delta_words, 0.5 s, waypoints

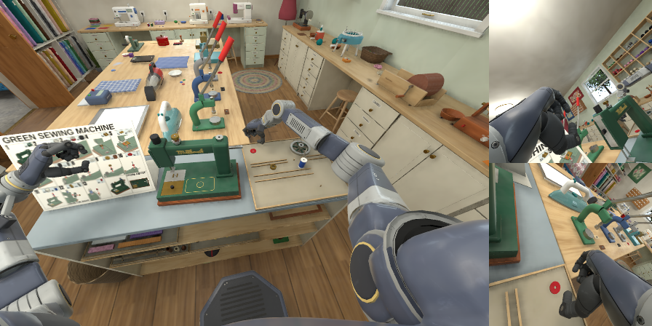R 46 538 596, 1 100 1, -79 0 62, 25, tips 16 19 106, 16 75 107, 6 43 74, -10 41 66, -21 39 59. L -451 352 322, 68 41 61, -29 91 -29, 12, tips 17 -28 106, 17 -66 108, 6 -43 74, -10 -40 66, -21 -39 59. Base. Head -11 50. Camera 625, 0 77 64, 100 0 0

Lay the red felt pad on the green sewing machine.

R right 2 down 83 away 8 tipnear 1 cw 1 close 1t500499500i500500500m500500500l500500500 L right 0t500500500i500500500m500499499r500500500l500500499 B500500500
